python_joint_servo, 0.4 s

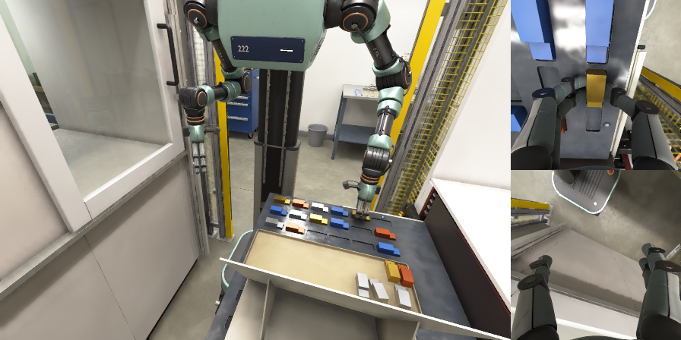R joints -40 -8 137 -6 -96 -37, 206 -222 193, 0 0 -100, 85 52 0, 126, tips 0 -75 146, 12 74 147, -12 74 147. L joints -50 32 102 26 -51 10, 107 388 31, 0 0 -100, -100 -3 0, 20, tips 0 18 145, 12 -19 146, -12 -19 147. Torso joints 923. Base. Camera 888 231 620, -82 -27 -51, -33 94 2
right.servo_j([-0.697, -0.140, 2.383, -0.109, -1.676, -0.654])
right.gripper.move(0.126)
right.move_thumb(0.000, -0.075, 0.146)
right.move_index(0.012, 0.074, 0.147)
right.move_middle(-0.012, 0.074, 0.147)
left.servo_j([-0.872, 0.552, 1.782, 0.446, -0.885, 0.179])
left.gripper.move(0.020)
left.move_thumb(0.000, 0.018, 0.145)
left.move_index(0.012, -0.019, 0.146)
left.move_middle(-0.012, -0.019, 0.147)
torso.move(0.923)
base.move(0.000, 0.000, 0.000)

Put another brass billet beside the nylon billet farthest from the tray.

right.servo_j([-0.697, -0.141, 2.383, -0.111, -1.676, -0.655])
left.servo_j([-0.881, 0.567, 1.799, 0.451, -0.891, 0.193])
left.gripper.move(0.025)
left.move_thumb(0.000, 0.022, 0.145)
left.move_index(0.012, -0.021, 0.146)
left.move_middle(-0.012, -0.021, 0.147)
